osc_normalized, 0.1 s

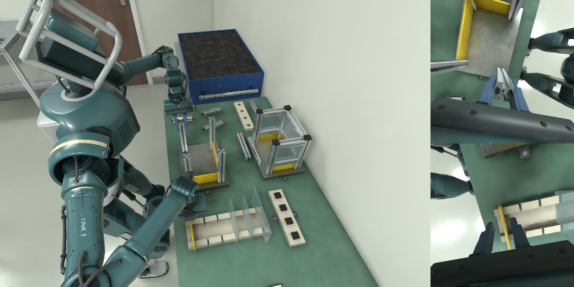R 296 -288 98, 1 14 -99, 100 -1 1, 32. L 318 78 173, 0 -24 -97, -100 1 0, 25. Base. Camera 302 -679 857, 14 67 -73, 98 -21 0

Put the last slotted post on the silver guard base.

[0.000, 0.000, 0.000, 0.000, 0.000, 0.000, 0.43, -0.003, 0.000, -0.016, 0.000, 0.000, 0.000, 0.99, 0.000, 0.000, 0.000]
